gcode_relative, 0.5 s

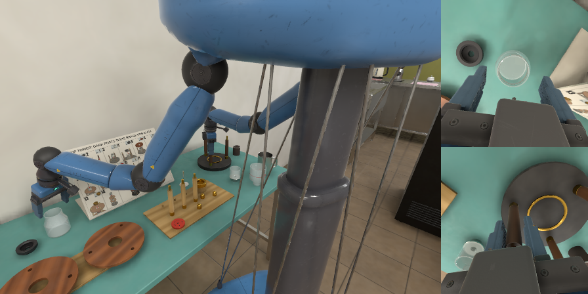R 623 11 116, 0 0 -100, 98 -18 0, 29. L 368 713 124, 24 24 -94, 70 -71 0, 82. Base. Camera -473 399 662, 84 -35 -41, -37 -93 1

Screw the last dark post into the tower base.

T1 G91 G1 X0.2 Y0.3 Z-0.1 A-0.1 B0.0 C56.5 S28.9
